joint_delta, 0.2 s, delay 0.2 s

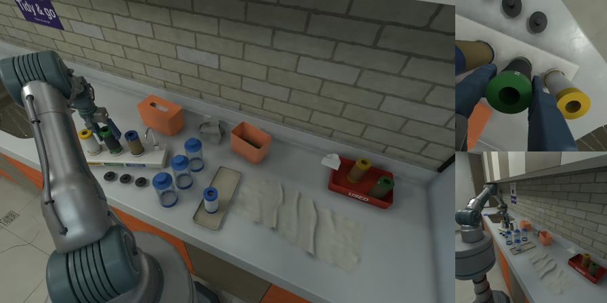R joints -58 57 74 0 49 24, 387 574 139, 0 0 -100, -56 83 0, 58. Torso joints 391. Base. Camera 49 -263 901, 56 33 -76, 53 -85 1

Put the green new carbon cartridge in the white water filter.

R500510500499490501490 B500500500
